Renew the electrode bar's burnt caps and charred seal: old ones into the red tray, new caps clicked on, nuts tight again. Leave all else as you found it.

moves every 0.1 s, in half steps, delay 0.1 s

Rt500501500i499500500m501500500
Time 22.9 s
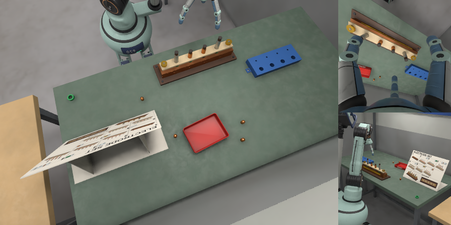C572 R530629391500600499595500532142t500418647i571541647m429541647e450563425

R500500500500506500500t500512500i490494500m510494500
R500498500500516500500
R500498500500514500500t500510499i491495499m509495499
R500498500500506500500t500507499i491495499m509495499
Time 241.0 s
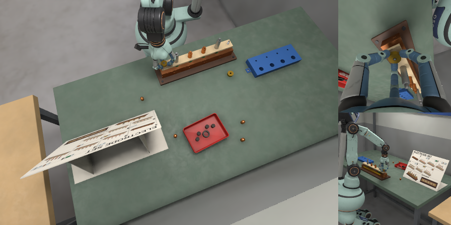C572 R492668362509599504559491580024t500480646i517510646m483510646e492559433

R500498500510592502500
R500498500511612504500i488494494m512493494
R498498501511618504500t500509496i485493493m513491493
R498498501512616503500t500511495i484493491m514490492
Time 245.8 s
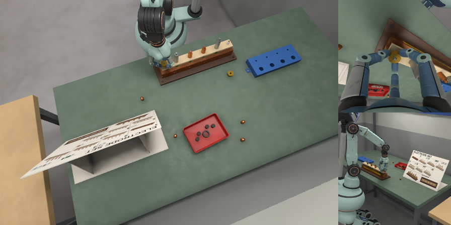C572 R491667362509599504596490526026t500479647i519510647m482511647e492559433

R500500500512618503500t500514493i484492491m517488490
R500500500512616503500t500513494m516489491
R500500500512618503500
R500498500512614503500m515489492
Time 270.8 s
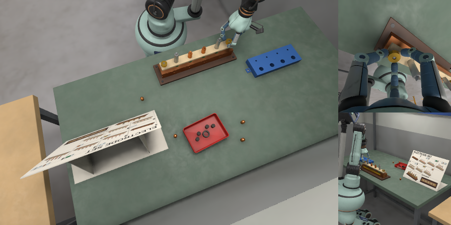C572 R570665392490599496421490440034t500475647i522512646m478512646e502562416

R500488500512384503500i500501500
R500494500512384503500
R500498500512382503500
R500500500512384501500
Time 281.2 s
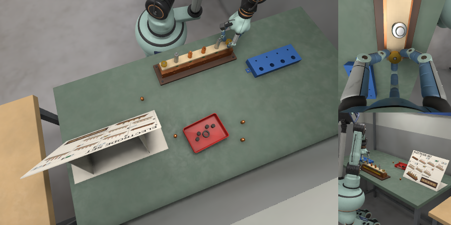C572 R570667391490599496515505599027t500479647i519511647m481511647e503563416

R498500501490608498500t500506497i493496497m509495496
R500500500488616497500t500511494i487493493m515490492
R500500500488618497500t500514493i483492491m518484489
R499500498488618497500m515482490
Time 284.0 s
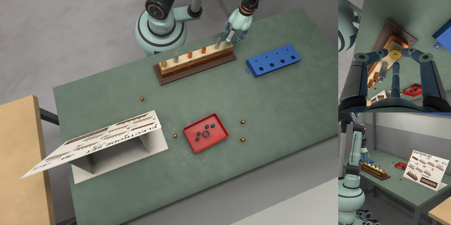C572 R570664392490599496560503420034t500475647i522513647m480514646e502562416

R500500500512384503500m498499500
R500500500512386503500
R500500500512386503500
R502500499512384503500
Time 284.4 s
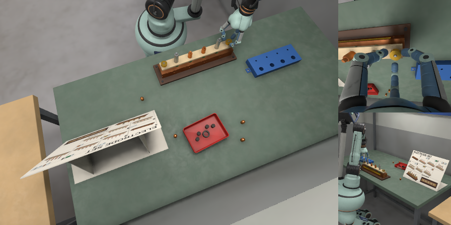C572 R570664392490599497599510495035t500475647i522513647m478513647e502562416

R502500499511382504500
R500500500511382504500
R498506501512384503500
R500514500512382503500t500505500i496497500m504497500
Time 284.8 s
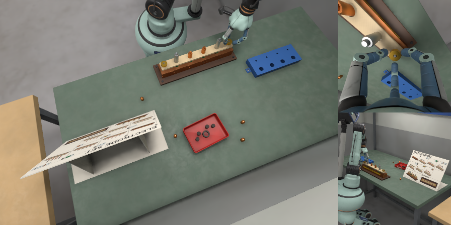C572 R570665392490599496565509575035t500475647i522513647m478513647e502562416

R500516500512384503500
R500514500510402502500t500505500i496498500m504497500
R500508500502480499500t500501500i495498500m504497500
R500502500493568499500t500501500i499500500m501500500
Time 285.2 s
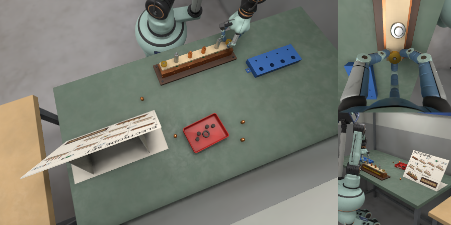C572 R570668392490599497514505599027t500479647i519511647m481511647e503563416

R498500501488610499500t500506498i493496497m506496497
R500502500488618497500t500511495i487493493m512492493
R499502498488616497500t500514494i483491491m517486490
R499500498488618497500t500514493i485493492m514481490
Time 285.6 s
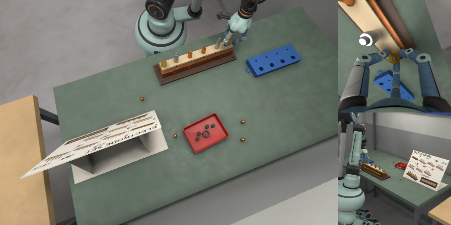C572 R570668392490599496583510554026t500479647i517509646m485519646e503563416

R498500496488618497500m510476491
R498498495488616497500i488495494m506471491
R495498493488616497500i490496495m501470492
R495498493488618497500t500515494i490493495m504486495
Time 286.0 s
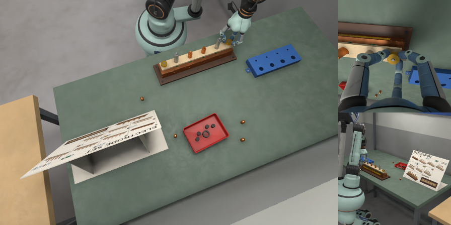C572 R571668392490599496595508469022t500479646i513510645m493517644e503563416

R493498494488620499500t500514494i491492495
R492498497488616499500i492491495m506487494
R492498497488618497500
R493498499488618497500t500515494i491490495
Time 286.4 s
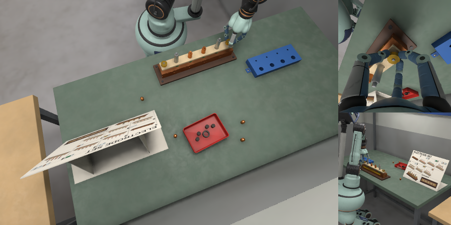C572 R571668392490599497534500406022t500479646i515509645m494519643e504563416

R493498499488618497500
R494500501488616497500
R494500501488618497500
R495500502488618499500t500510496i492493495m505493497
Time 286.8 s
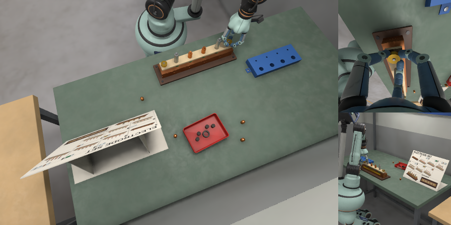C572 R570668391491600497448493415023t500480646i516509646m495519643e503563416

R496500502488616499500t500503498i497498498m501496499
R496500502487610499500t500499500i500501500m498500500
R496500502491566500500t500497500i502502499m495500500
Rt500496500i503503499m494501500
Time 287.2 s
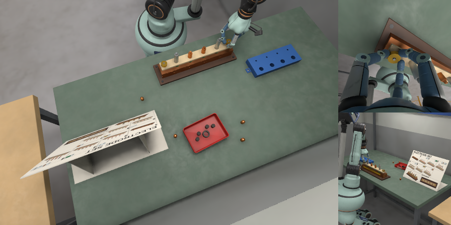C572 R570668391490599496405490471028t500477647i519509646m495521643e503563416

R500500500500504500500m496501501
Rt500498500i501501500
Ri501501501m494498502
R500498500501492502500i501501501m491495502
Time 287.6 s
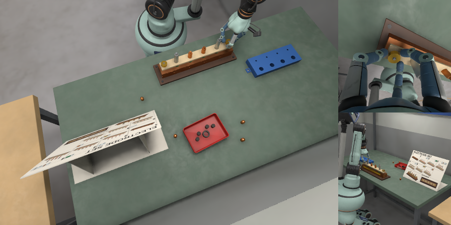C572 R570668391490599497404490473033t500474646i521511646m491522644e503563416

R500492500505450502500i501501501m491495502
R500488500510406502500m493495502
R500486500510388502500i501501500m495497501
R500488500511384504500m497498501
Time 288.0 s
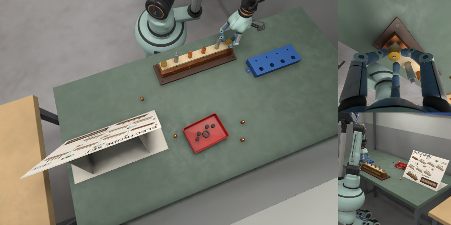C572 R570665391490599496436491424035t500474646i522512647m480514646e502562416

R500492500512384503500m498499500
R500498500512384503500
R500500500512382503500
R500500500512384503500
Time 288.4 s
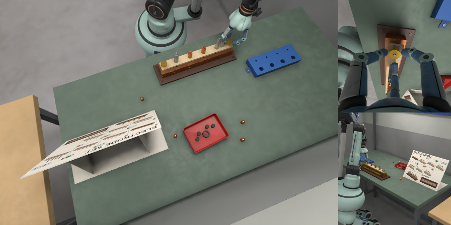C572 R570664392490599496519498402036t500474646i522513646m478513646e502562416

R502500499512384503500
R500500500512382503500
R500500500512382503500
R500500500511384504500
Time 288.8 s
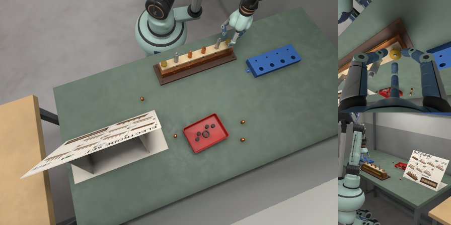C572 R570664391490599497582506444036t500474646i522513646m478513646e502562416

R500500500511384504500
R500500500512384503500
R500500500512384503500
R500502500512384503500
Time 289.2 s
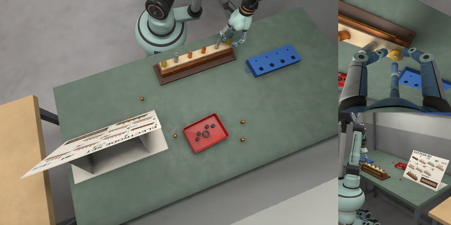C572 R570664391490599497592511539036t500474646i522513646m478513646e502562416

R500508500512382503500
R500514500511384504500t500505500i496497500m503497500
R500514500511384504500
R500512500510402502500t500505500i496498500m504498500
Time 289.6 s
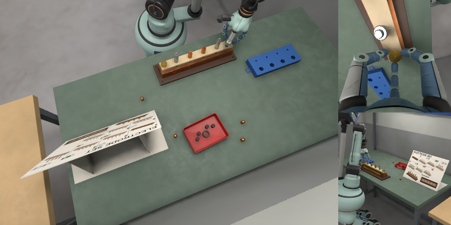C572 R570667391489599496527506596030t500478647i520511647m480511646e503563416

R500508500502482499500t500505500i496498500m501500500
R500502500492568497500t500505500i496498500m500501500
R500500500489610496500t500503498i495498498m504497498
R501500502489614496500t500509495i487494493m513491494
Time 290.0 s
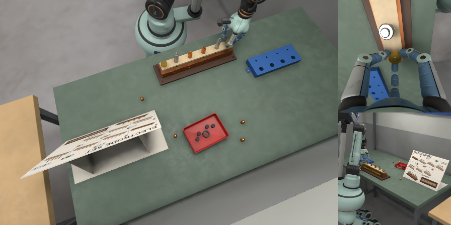C572 R570668391490599496543508590027t500480647i519510647m480512647e503563416

R500500500488618499500t500514492i480491488m520485488
R499500498488618499500t500515493i481494490m517481489
R499500498488616497500t500516493i478498490m515473488
R499498498488618497500i478500491m509468489
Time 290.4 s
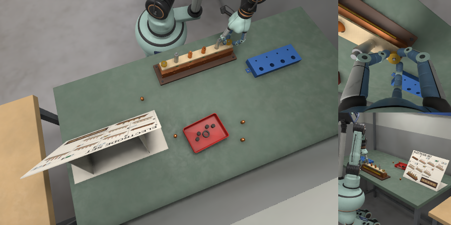C572 R570668392490599496599510513026t500480646i517504645m491524645e503563416

R498496496488618497500t500517492i480502492m505465489
R497498493488618497500t500516492i481500491m509482492
R495498493488618499500
R495498493490616498500i482498492m511483491
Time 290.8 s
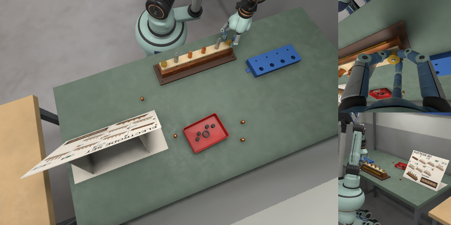C572 R570668392490599496572505431022t500481646i516506645m492520644e504563416

R495498493488620497500
R494496496488618497500
R494498496488618497500t500514493i480500491m508481492
R492498497488616497500
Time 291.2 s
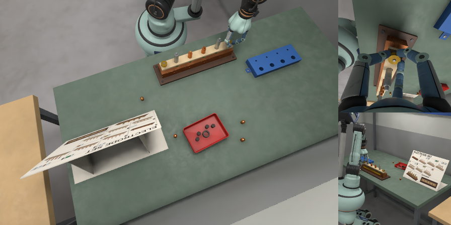C572 R571668392490599497503497400021t500481646i516504645m497521643e504563416

R491496500487620499500t500514493i481502492m503479493
R491498500487618499500m500479495
R488496503488618499500i484498492m499480496
R487498506488610499500t500515494i484496492m496484499
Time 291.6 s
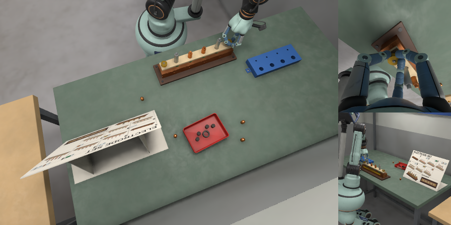C572 R571668390491599497417490445014t500483645i512500642m506515637e504563415

R489496509493568499500
R490496511498526501500
Rt500514493m493486501
hold
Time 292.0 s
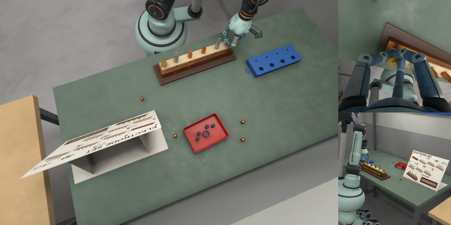C572 R571668390491600497404490473013t500484645i511495641m509512636e504563415

Rt500514493i487501494m493489501
Rt500509496i492504498m489492504
Rt500498500i503510503m479497508
Rt500491501i512515505m471502510
Rt500490501i513516505m466504511
Rt500491501i509512503m461505512
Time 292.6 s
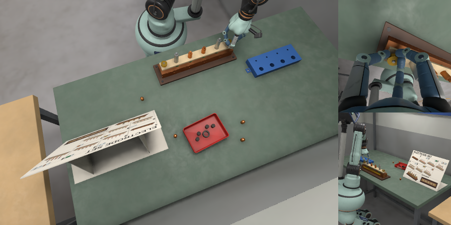C572 R570668390490599497404490473021t500478646i518505645m507513636e504563415

Rt500496500i503506501m461503511
Rt500499500m476499504
Rt500501500m499498500
Rm509497499
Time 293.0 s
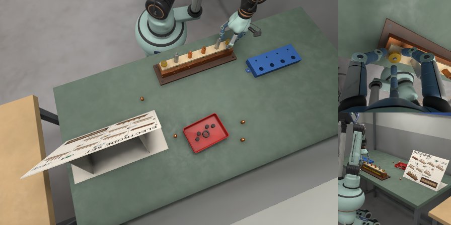C572 R570668392490599497404489473045t500472647i523513647m467516648e503563416

Rt500501500
Rm506498499
hold
R500496500
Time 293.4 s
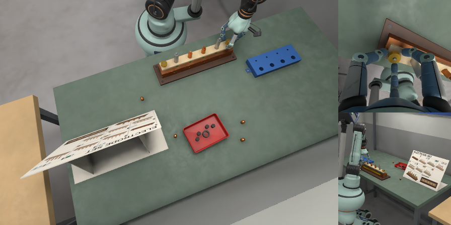C572 R570668392490599497404489473038t500473647i523513647m476513647e503563416

R500482500
R499464498
R497440493
R490422482500498500500t500501500m501500500
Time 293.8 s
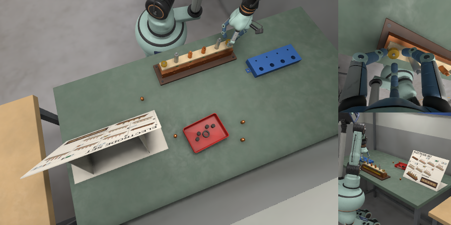C572 R569660391490599497404489473038t500473647i523514647m477513646e500562417

R477430462500490500500t500504499i495497498m505498498
R464446442503480501500t500503500i497498500m503499500
R454474424503476501500t500504498i494497498m505497498
R449498413503474501500t500500501i500500501m500500501
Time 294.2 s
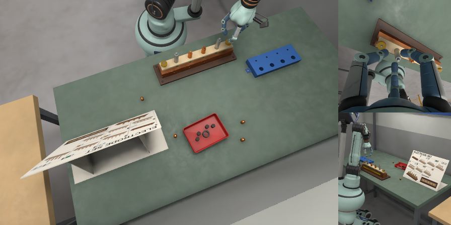C572 R562648379491600497408490461030t500477646i519511646m480512646e494561419

R447512410503472501500t500504499i496498499m504497499
R447518410503472501500t500498501i502501501m498501501
R445518408502472504500t500499501m499501501
R446518410502474504500t500498501
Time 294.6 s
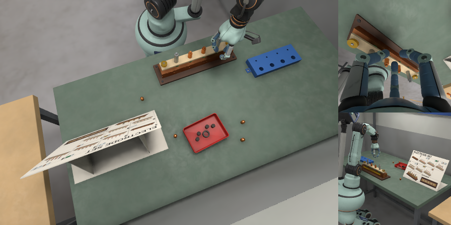C572 R550651359490599499418491443029t500477646i519511646m481511646e495562416

R446518410501474502500
R446520410501472502500
R445518408501472502500
R447518410499474503500
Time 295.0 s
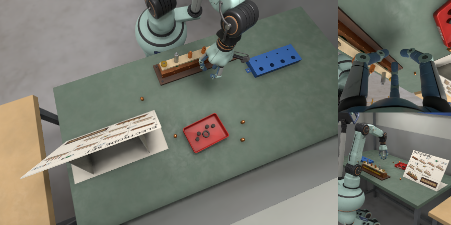C572 R540654341490599499430492429031t500477647i520512646m480512647e498563410

R447518410500474504500
R445520408502472504500
R444520407502472504500
R445520408499474503500
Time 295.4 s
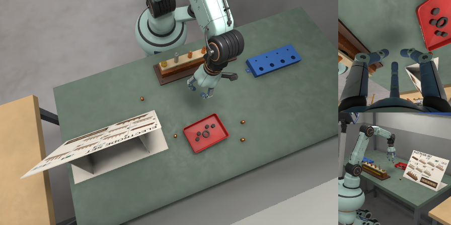C572 R527659319488599499448493415031t500477647i520512646m480512647e501570396

R446518410499474503500
R447518410500472504500
R447520410500472504500
R448520411500474504500
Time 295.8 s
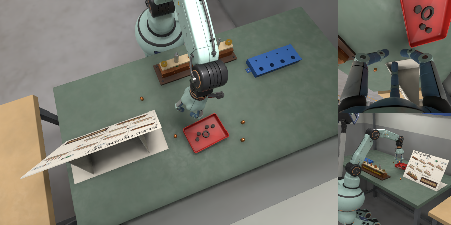C572 R516662301487599497465493407031t500477647i520512646m480512647e501576386

R450522415500474504500
R454528424499476503500
R468542446499484503500
R482556469499492503500
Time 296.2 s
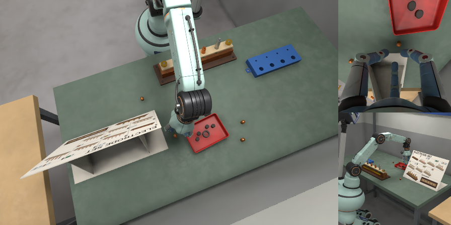C572 R505669283485599496483493402031t500477647i520512646m480512647e499589370

R494552485
R498540496
R500520500
hold
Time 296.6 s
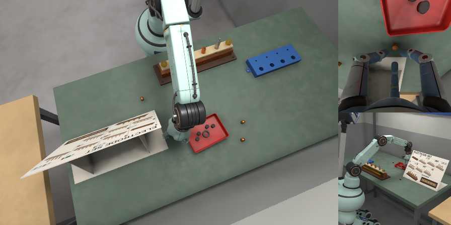C572 R504677281484599495484493402031t500477647i520512646m480512647e499592367

hold
hold
R502512499
R504522498
R504528498
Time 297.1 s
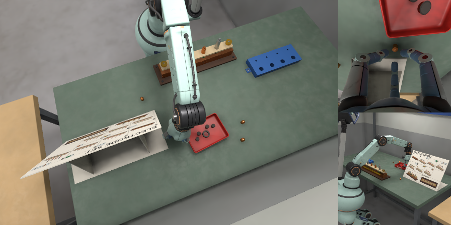C572 R505680281484599495484493402031t500477647i520512646m480512647e500593366

R502528499
R500526500
R500522500
R500514500
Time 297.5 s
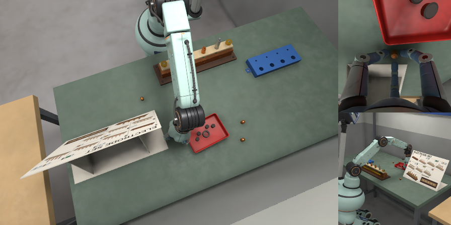C572 R505685281484599495484493402031t500477647i520512646m480512647e500595365

hold
hold
Rt500505500i496498500m504497500
hold
Rt500505500i496498500m504497500
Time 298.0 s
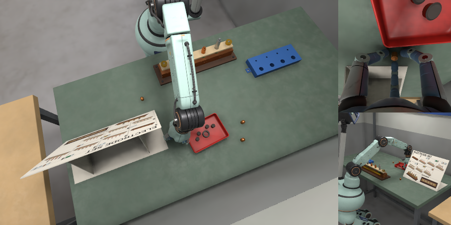C572 R505686281484599495484493402029t500478647i520512646m481511647e500595365

Rt500505500i496498500m505497500
Rt500505500i496498500
Rt500505500i496497500m505497500
Rt500505500i496497500m505497500
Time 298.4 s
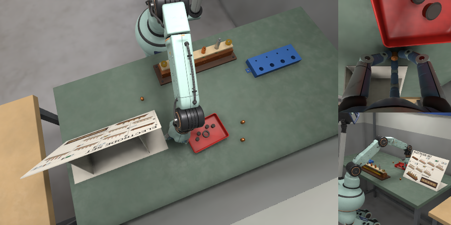C572 R505686281484599495484493402016t500485647i515509646m486508647e500595365

Rt500500499i496497500m501500499
Rt500506497i494496497m507496496
Rt500511494i488493492m514492491
hold
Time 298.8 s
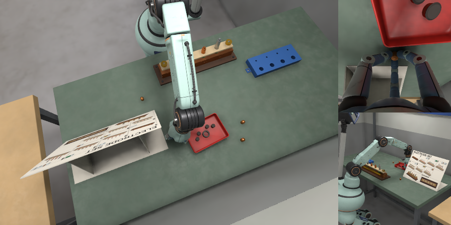C572 R505686281484599495484493402012t500486647i512507647m488507647e500595365

Rm512493493
hold
hold
R500482500
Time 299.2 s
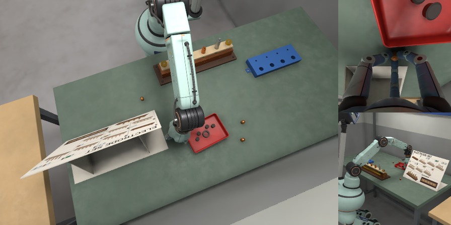C572 R505686281484599495484493402011t500487646i512507646m489507646e500595365

R502464504500498500500
R508448518500490500500
R515438539500478500500
R526440565500462500500
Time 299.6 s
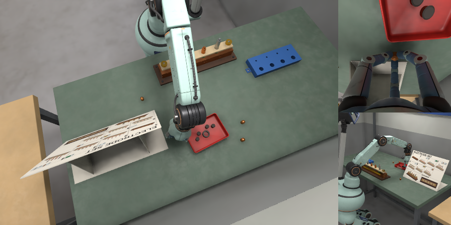C572 R506677283485599494490492401011t500487646i512507646m489507646e500588371

R536446587500450500500t500511495i488493493m512492493
R536448598502442499500
R531450602502440499500t500512494i486492492m514491492
R524452605502438499500t500513493i485491490m516490490
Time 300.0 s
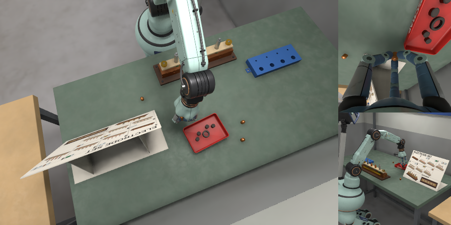C572 R513665302488599488528492404011t500487646i512507646m489506646e498571392

R519452608502440499500t500514493i484490490
R509452610502442499500
R500454609502446499500
R491456609503448501500
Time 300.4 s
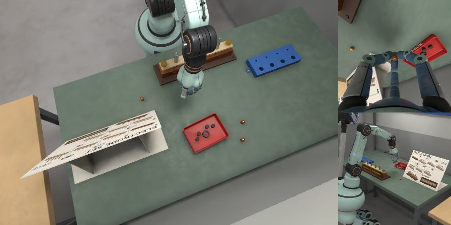C572 R516655326495599484567492426010t500487646i512507646m489506646e492561417

R484456608501450502500
R477458608502450499500
R472460606502452499500
R474464594503456501500
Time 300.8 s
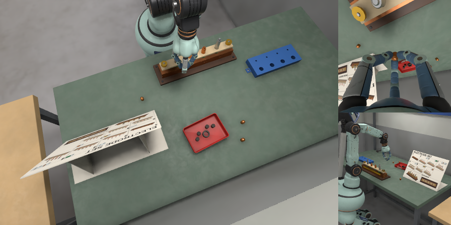C572 R512646347500598483588492453010t500487646i512507646m489506646e485558437

R477472582503460501500
R482494563503470501500
R489516544503480501500
R494530522503490501500t500512494i487491492m513491492
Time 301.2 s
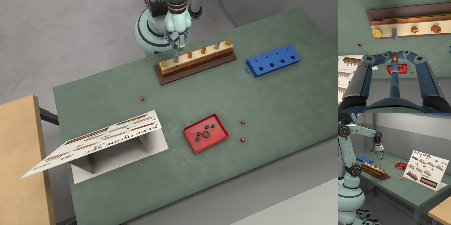C572 R507642366505598483598492482010t500487646i512507646m489506646e480561459

R498536505t500510495i489493494m511493494
R498536501
R500528500
R500516500
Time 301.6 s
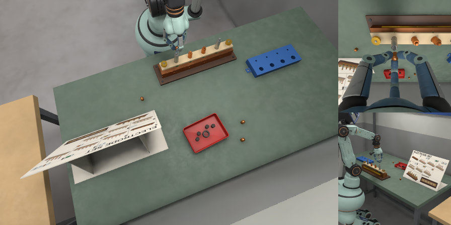C572 R506649368505599485599493485011t500487646i512507646m489506646e481561457

R500504500
hold
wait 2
R500500500503500501500
R499502498506500504500
